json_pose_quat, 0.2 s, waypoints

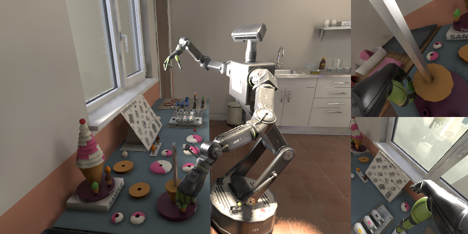R 472 -344 442, -1 18 -98, 100 10 1, 96, tips 15 -12 123, 21 106 124, 4 106 125, -13 107 122, -28 104 102. L 555 656 71, 16 -4 -99, -73 -68 -9, 19, tips 15 -24 124, 15 -72 125, 7 -44 65, -10 -43 57, -22 -41 51. Base. Camera 634 1272 648, -9 -93 -35, -99 11 -4
{"right": {"position": [0.472, -0.344, 0.442], "rotation": [0.065, -0.669, -0.738, -0.065], "gripper": 0.096, "thumb": [0.015, -0.012, 0.123], "index": [0.021, 0.106, 0.124], "middle": [0.004, 0.106, 0.125], "ring": [-0.013, 0.107, 0.122], "little": [-0.028, 0.104, 0.102]}, "left": {"position": [0.555, 0.656, 0.071], "rotation": [0.014, -0.913, 0.399, -0.080], "gripper": 0.019, "thumb": [0.015, -0.024, 0.124], "index": [0.015, -0.072, 0.125], "middle": [0.007, -0.044, 0.065], "ring": [-0.010, -0.043, 0.057], "little": [-0.022, -0.041, 0.051]}, "base": [0.000, 0.000, 0.000]}

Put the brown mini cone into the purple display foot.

{"right": {"rotation": [0.066, -0.668, -0.738, -0.066]}, "left": {"position": [0.555, 0.656, 0.074], "gripper": 0.024, "thumb": [0.015, -0.020, 0.124], "index": [0.015, -0.073, 0.125], "middle": [0.006, -0.044, 0.071], "ring": [-0.010, -0.041, 0.061], "little": [-0.021, -0.040, 0.055]}}
